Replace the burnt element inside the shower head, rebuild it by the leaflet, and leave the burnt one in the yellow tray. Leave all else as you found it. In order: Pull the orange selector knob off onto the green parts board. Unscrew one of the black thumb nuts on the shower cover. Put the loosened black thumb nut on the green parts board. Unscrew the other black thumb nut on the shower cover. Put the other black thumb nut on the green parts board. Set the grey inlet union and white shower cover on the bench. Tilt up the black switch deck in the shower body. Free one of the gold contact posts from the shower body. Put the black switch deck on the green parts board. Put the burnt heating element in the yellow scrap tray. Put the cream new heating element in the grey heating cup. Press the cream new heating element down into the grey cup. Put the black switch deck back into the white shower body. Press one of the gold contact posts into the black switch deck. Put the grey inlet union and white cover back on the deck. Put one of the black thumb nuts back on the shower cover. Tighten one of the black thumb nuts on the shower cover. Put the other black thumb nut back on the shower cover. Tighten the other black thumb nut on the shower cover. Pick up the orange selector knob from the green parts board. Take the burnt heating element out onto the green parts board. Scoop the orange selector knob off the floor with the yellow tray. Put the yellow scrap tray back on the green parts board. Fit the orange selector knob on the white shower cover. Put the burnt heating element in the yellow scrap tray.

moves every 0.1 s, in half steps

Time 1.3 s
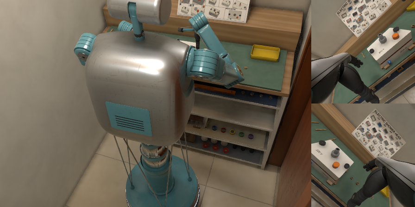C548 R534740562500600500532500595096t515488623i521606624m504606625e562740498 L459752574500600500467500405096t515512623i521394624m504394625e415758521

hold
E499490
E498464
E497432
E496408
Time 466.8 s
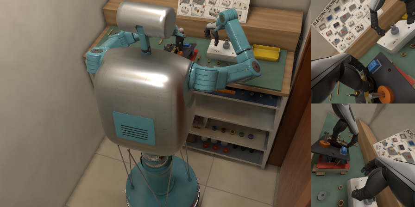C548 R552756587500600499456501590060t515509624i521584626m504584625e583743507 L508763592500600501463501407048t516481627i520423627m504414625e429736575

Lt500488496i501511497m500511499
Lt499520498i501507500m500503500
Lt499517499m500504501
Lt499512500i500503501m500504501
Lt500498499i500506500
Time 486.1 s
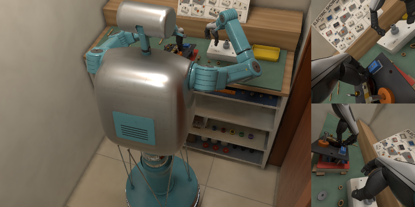C548 R552756587500600499456501590060t515509624i521584626m504584625e583743507 L508763592500600501464500407006t514458624i521449625m504424625e429736575

L499476498t501515501i500485501m500502500
L502470499t501522500i501478501e500470509
L498468501i500480500
L494468501
L490470502t500505500
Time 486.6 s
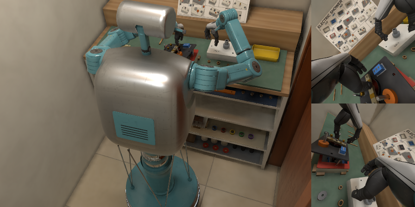C548 R552756587500600499456501590060t515509624i521584626m504584625e583743507 L507756592500600501464501407037t515479624i521427626m504425625e429730576

L489468505
L491474504
L493482503
L496490502
hold
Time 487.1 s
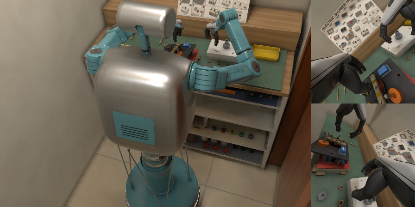C548 R552756587500600499456501590060t515509624i521584626m504584625e583743507 L505750592500600501464500407040t515481624i521426626m504425625e428728577

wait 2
Lt500501500i500498500
Lt500507501i500490501m500495501
Lt500518501i500479501m500485502
Lt500527499i500474499m500475501
Lt500525497i500478497m500474499
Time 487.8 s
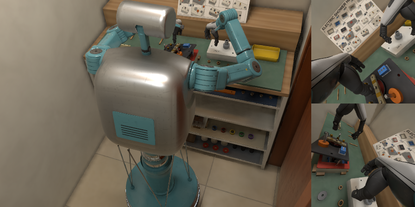C548 R552756587500600499456501590060t515509624i521584626m504584625e583743507 L505750592500600501464500407072t515496626i521407627m504412627e428728577

Lt500516497m500482498
hold
hold
hold
hold
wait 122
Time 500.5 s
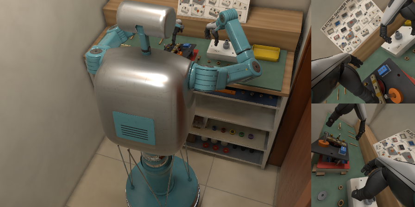C548 R552756587500600499456501590060t515509624i521584626m504584625e583743507 L505750592500600501464500407096t515512623i521394624m504394625e428728577

L498500501502508499500t500492501i500506501m500503500
L496498500503516496500t500487501i500512501m500508500
L494500501502522495500t500483501i500516501m500513500
L493500499502528495500t500485500i500513500m500513500
L493500499502532495500t500493500i500506500m500512500e458504504
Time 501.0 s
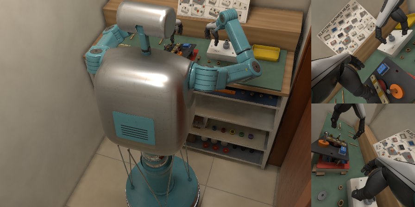C548 R552756587500600499456501590060t515509624i521584626m504584625e583743507 L504750592503600502448504415069t515494624i521412625m504408625e423729578

L493500499504532494500t500494500i500506500m500511500
L493500499504532494500m500505500
L495500498503532492500i500502500m501500500
L495500498501532493500t500493500i500504500m500501500
L493502499502532495500t500499500i500501500m500502500
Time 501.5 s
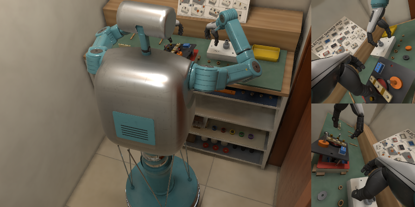C548 R552756587500600499456501590060t515509624i521584626m504584625e583743507 L503749592510599503426510434057t515488624i521417625m504414625e413731578

L492500502504532494500t500496500i500504500
L492500502504532494500t500503500i500499500
L494500501502532495500
L494502501502532495500
L493502499503532492500
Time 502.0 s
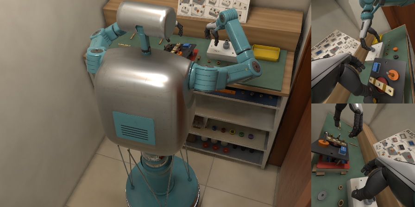C548 R552756587500600499456501590060t515509624i521584626m504584625e583743507 L501750592516599503410515458058t515489624i521417625m504416625e405733577

L493500499503532492500
L493500499504532494500
L494500501504532494500
L494500501502532495500
L492500502502532495500
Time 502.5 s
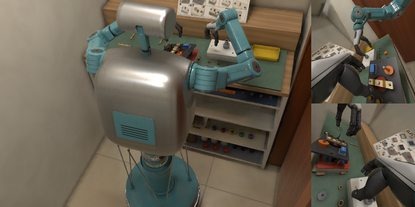C548 R552756587500600499456501590060t515509624i521584626m504584625e583743507 L500749592522598500403522486058t515490624i521416625m504416625e401734575

L493500499504532494500
L493500499504532494500
L494500501502532495500
L494502501502532495500
L494502501504532494500
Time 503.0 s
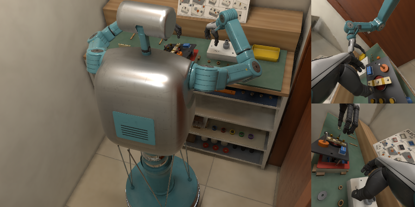C548 R552756587500600499456501590060t515509624i521584626m504584625e583743507 L498749592527596496405527515058t515490624i521416625m504416625e401735575

L493502499504534494500
L496500500504534494500e515496504
L496500502504532494500
L494500501502532495500
L494502501502530495500
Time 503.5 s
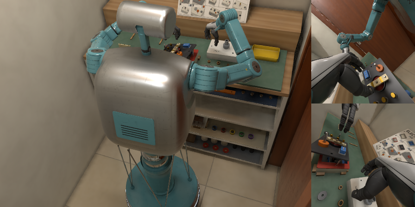C548 R552756587500600499456501590060t515509624i521584626m504584625e583743507 L497750591530595490415532542058t515490624i521416625m504416625e405736576

L498510501503526496500
L503520496503520496500
L509536496
L514548493500504500500
L514546493
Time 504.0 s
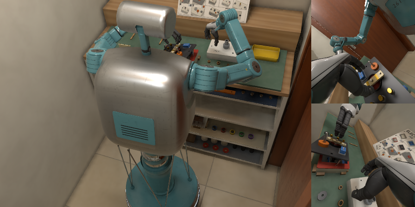C548 R552756587500600499456501590060t515509624i521584626m504584625e583743507 L499758590531594487422533553058t515490624i521416625m504416625e410739575

L512534497
L508518498
hold
hold
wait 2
L500502500
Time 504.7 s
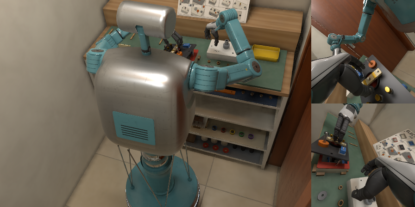C548 R552756587500600499456501590060t515509624i521584626m504584625e583743507 L500761590531594487421533553058t515490624i521416625m504416625e411741574

L501504502
L503508501
L504512498
L503514496
L503512496
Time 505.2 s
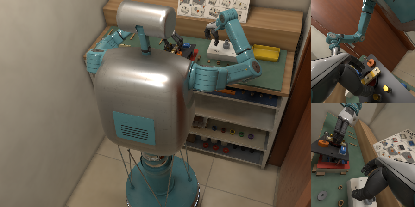C548 R552756587500600499456501590060t515509624i521584626m504584625e583743507 L501763590531594487421533553058t515490624i521416625m504416625e411742574

L504512498
L504510498
L502510499
L502506499
hold
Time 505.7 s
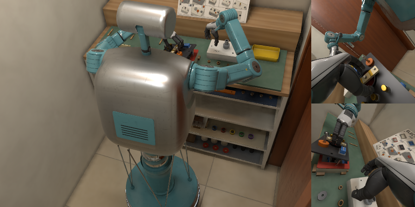C548 R552756587500600499456501590060t515509624i521584626m504584625e583743507 L501766589531594487421532553058t515489624i521416625m504416625e412743573

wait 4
Lt500501501
hold
hold
Lt501501500
Lt500499500i500502500m500502500
L500500500502502499500t500498499i500503500m500501500
L500500500502506499500t501489499i500508500m500504500
L501500502502508499500t501480497i500514499m500507499
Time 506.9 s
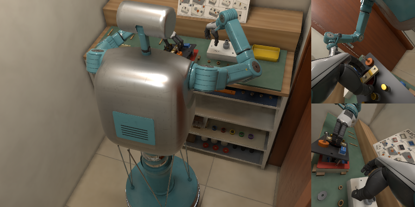C548 R552756587500600499456501590060t515509624i521584626m504584625e583743507 L501766589531594487423532555049t516484624i521421625m504419625e412743573

L501500502502510499500t500501500i500499500m500501500
L500500500504512500500m500498500
L500500500504512500500t499512501
L502502499
L504504498502504499500
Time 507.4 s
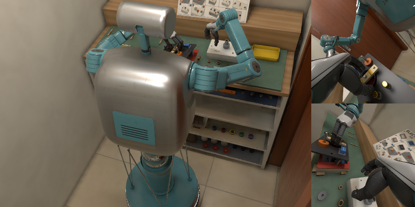C548 R552756587500600499456501590060t515509624i521584626m504584625e583743507 L502766589530595488428531562054t515487624i521419625m504418625e415742574

L503506496
L501506497
L502504499
L501504502
hold
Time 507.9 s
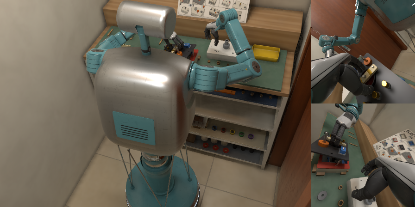C548 R552756587500600499456501590060t515509624i521584626m504584625e583743507 L502767589530595488428531563054t515488624i521419625m504418625e416742574

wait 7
L500502500
hold
L500504500
L502504499
L502504499
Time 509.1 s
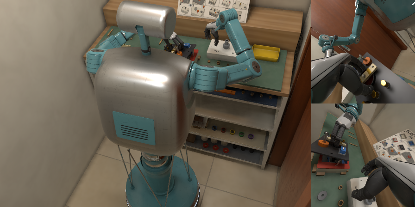C548 R552756587500600499456501590060t515509624i521584626m504584625e583743507 L502768589530595488428531563054t515488624i521419625m504418625e416742574

L502504499
L500504500
L500506500
L500500500
hold
Lt501500500
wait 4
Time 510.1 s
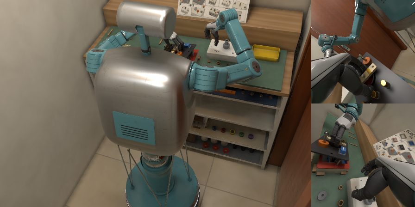C548 R552756587500600499456501590060t515509624i521584626m504584625e583743507 L502768589530595488428531563054t515488624i521419625m504418625e416742573

L498500501
L499500503
hold
L503500501
L503500501
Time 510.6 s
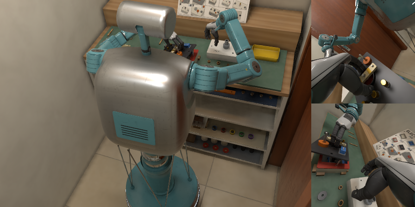C548 R552756587500600499456501590060t515509624i521584626m504584625e583743507 L502768589530595488428531563054t515488624i521419625m504418625e416742574

hold
L503502501
hold
L501504502
L500500500t499500500
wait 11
L502502499
hold
L501504497
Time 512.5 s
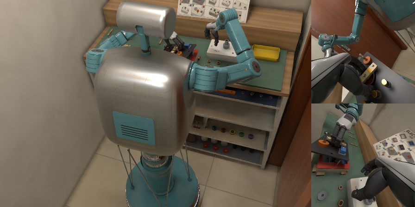C548 R552756587500600499456501590060t515509624i521584626m504584625e583743507 L503768590530595488428531562055t515488624i521419625m504418625e417742574

L499504498
L500500500
Lt500499501
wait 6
L500502500t500499499
hold
L500502500501500502500
hold
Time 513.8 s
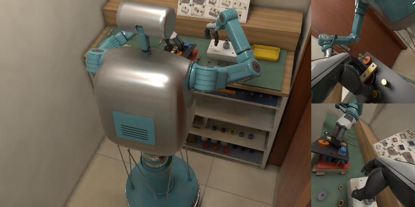C548 R552756587500600499456501590060t515509624i521584626m504584625e583743507 L503768590529595488428530563054t515488624i521419625m504418625e417742574

L501500497501500502500
L501500497501500502500
hold
L500500500503500501500t501500500
L500500500504500503500
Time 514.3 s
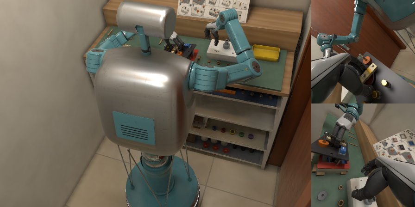C548 R552756587500600499456501590060t515509624i521584626m504584625e583743507 L503768589528595489428529563054t515488624i521419625m504418625e417742574

Lm500500501
hold
L502502499501500502500
hold
hold
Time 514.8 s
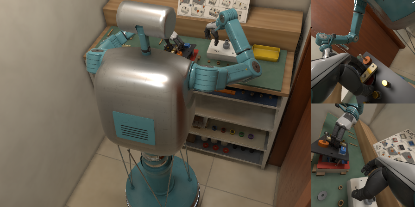C548 R552756587500600499456501590060t515509624i521584626m504584625e583743507 L503768589527596490427527563055t515488624i521419625m504419626e417741574

L500500500500500500500
Lm500499500
Lt499500500
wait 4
Lt500499500
Lt500495500i500505500m500505500
hold
Lt500499500i500505500m500505500
Li500499500m500505500
Lt501493500i500504500m500502500
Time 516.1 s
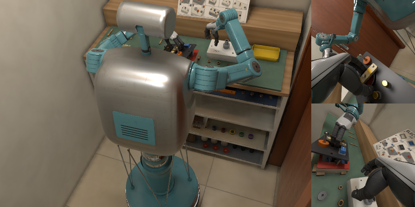C548 R552756587500600499456501590060t515509624i521584626m504584625e583743507 L503768589527596490427527563050t515487624i521421625m504423626e417741574

Lt501480498i500511499m500505499
Lt502469493i500519496m500508497
Lt503467492i499520496m500510497
Lt503467492i499522495m501512497
hold
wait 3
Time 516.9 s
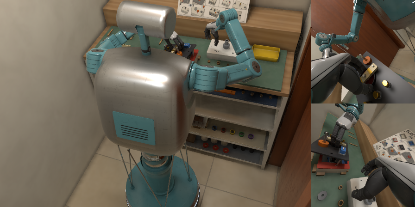C548 R552756587500600499456501590060t515509624i521584626m504584625e583743507 L503768589527596491427526563046t515485624i521422625m504424625e417741574

L502500499500500500500
L502498499
L502498499499500503500
L500502500500500500500t503471492i499522495m500512497
L498500501500500500500
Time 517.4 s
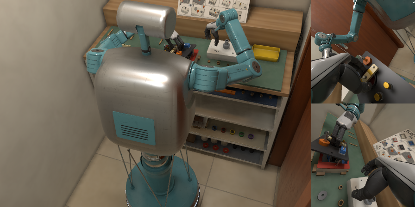C548 R552756587500600499456501590060t515509624i521584626m504584625e583743507 L503767589525596492427525563037t514479624i521426625m504428625e417740574

hold
hold
L497502504t503475491i499524493m501513496
hold
Lt502475491
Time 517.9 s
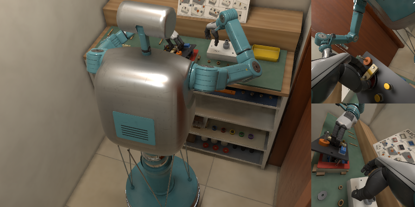C548 R552756587500600499456501590060t515509624i521584626m504584625e583743507 L503767589525596491427525563029t515473623i521428625m504430625e417741574

hold
Lm500512497
hold
hold
hold
Lm501512496
hold
hold
Lt501474491
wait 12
Lt501474491
hold
hold
Lt500475491
hold
hold
L497502504500500500500
hold
Li499523494
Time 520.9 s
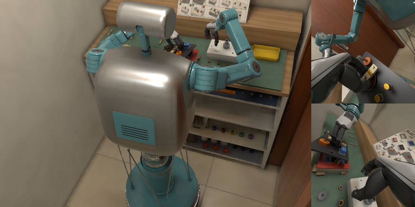C548 R552756587500600499456501590060t515509624i521584626m504584625e583743507 L503767589526596491427526563029t515473624i521428625m504430625e417741574

hold
hold
Li500523493
hold
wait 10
L500500500500500500500
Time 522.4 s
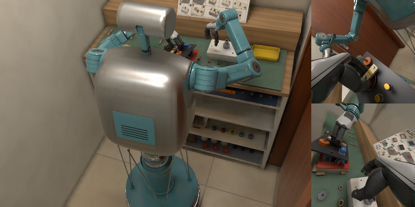C548 R552756587500600499456501590060t515509624i521584626m504584625e583743507 L503767589526596491427526563029t515473624i522428626m504430625e417741574

hold
Lt500474491i498522493
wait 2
Lt500486496i500511497m500506498
Lt501500500i501500500m500501500
Lt500501500i501499500m500499500
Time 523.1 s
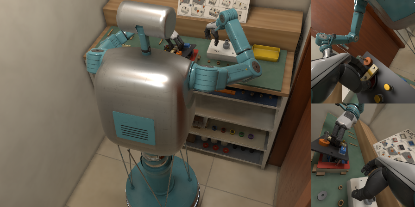C548 R552756587500600499456501590060t515509624i521584626m504584625e583743507 L503766589526596491427526563031t515475624i522428626m504430625e417741574

Lt500501500i500499500m500498500
Lt499502500i500499500m500498500
Lt499503500i500498500m500498500
Lt500504500i500497500m500497500
Li500497500
